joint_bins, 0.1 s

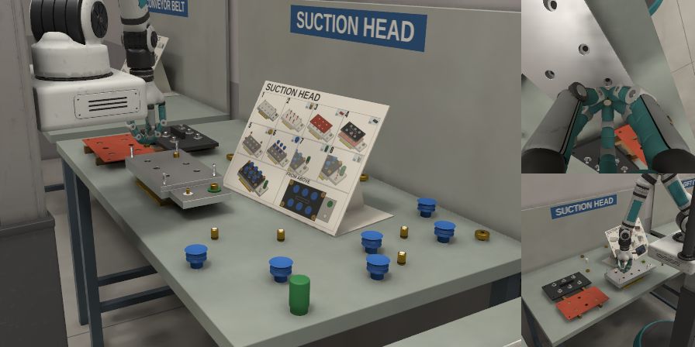R joints -48 26 136 0 19 -42, 299 262 128, 0 0 -100, 1 100 0, 10, tips 0 -13 146, 12 -4 147, 7 10 147, -9 11 146, -14 -5 146. Torso joints 783. Base. Camera -260 -1168 526, 51 80 -31, 84 -54 0

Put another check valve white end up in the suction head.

128 130 128 128 125 127 0 128 128 128 128 128 128 128 128 128 128 128 128 128 128 128 128 128 128 128
